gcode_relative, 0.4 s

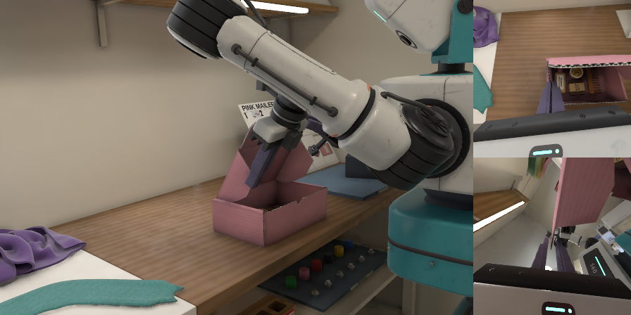R 432 -92 251, -13 96 26, -85 3 -53, 20. L 431 112 141, 54 -2 -84, 6 -100 6, 2. Base. Camera -168 806 380, 67 -72 -20, -74 -67 -4

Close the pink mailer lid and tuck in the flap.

T1 G91 G1 X-0.5 Y0.8 Z1.9 A0.0 B0.0 C0.0 S0.0
T2 G91 G1 X0.0 Y0.0 Z0.0 A0.0 B0.0 C0.0 S0.0
